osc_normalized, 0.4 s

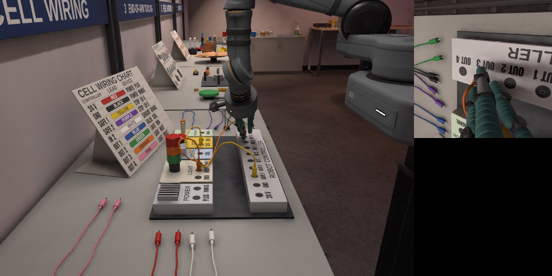R 352 -392 66, -13 -55 -82, -72 63 -30, 27. Base. Camera 474 678 475, 1 -93 -37, -100 0 -2

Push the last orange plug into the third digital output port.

[0.018, 0.067, 0.107, 0.003, 0.011, -0.013, 0.56, 0.000, 0.000, 0.000]
